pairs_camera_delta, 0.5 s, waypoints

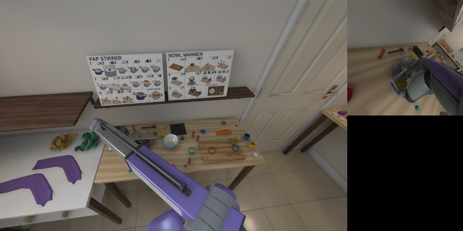R -368 153 975, -1 72 69, 86 -35 38, 19, tips 15 30 122, 24 63 123, 6 64 123, -8 28 65, -17 31 56. Base. Camera 892, 0 -73 -69

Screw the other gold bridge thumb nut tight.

position x=+0 y=+1 z=+0 rotation rx=-0.6 ry=+15.8 rz=+13.9 grip=-15 thumb thumb_x=+0 thumb_y=+11 thumb_z=-4 index index_x=-1 index_y=-5 index_z=-1 middle middle_x=+0 middle_y=-6 middle_z=-2 ring ring_x=+0 ring_y=+1 ring_z=-2 little little_x=+1 little_y=+0 little_z=+2 | base forward=+0 left=+0 turn_left=+0.0
